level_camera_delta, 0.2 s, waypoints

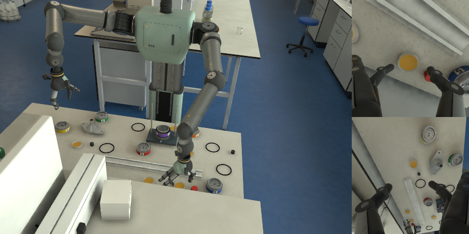R -511 852 1280, 1 100 2, 34 -2 94, 80, tips 0 -50 145, 23 103 129, 0 48 146, -23 103 129. L 104 1120 1029, 0 100 1, 96 0 28, 72, tips 0 46 145, 23 -101 130, 0 -44 147, -23 -103 129. Base. Camera 1162, 4 58 81, 100 -7 0

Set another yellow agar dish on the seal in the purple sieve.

R500500501500500500499t500500500i500499501m500500500r500500500 L495521498500500500487t500492500i500498499m500508500r500500500 B500500500
